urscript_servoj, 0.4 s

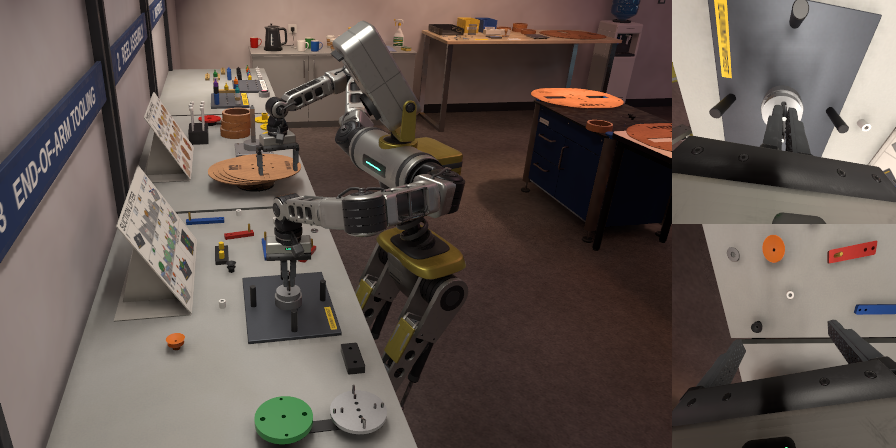R joints 47 132 -58 128 -70 72 -86, 199 -470 187, 0 0 -100, 100 -6 0, 110. L joints 99 24 -109 109 -87 73 -28, 382 58 89, 0 0 -100, 93 -35 0, 7. Torso joints 392. Base. Camera 876 1262 877, -42 -80 -43, -89 45 2
servoj([0.8171, 2.2960, -1.0077, 2.2323, -1.2140, 1.2510, -1.4952]) # right
rq_move(0) # right
servoj([1.7286, 0.4261, -1.9096, 1.9008, -1.5224, 1.2678, -0.4904]) # left
rq_move(240) # left
set_torso([0.392])
set_base([0.000, 0.000, 0.0000])

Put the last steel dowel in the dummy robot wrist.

servoj([1.7232, 0.4247, -1.9130, 1.8996, -1.5292, 1.2636, -0.4889]) # left
rq_move(255) # left
set_base([0.000, 0.000, -0.0002])
